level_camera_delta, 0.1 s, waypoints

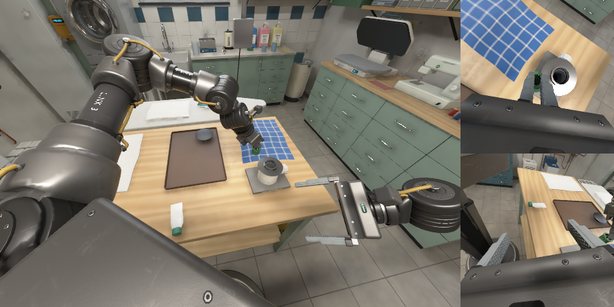R 182 361 158, -88 46 15, -7 -42 91, 110. L 113 436 474, 47 83 29, 52 0 -85, 13. Base. Camera 622, 0 72 69, 100 0 0

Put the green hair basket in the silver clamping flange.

R500500500 L532500483500508499494 B500500500
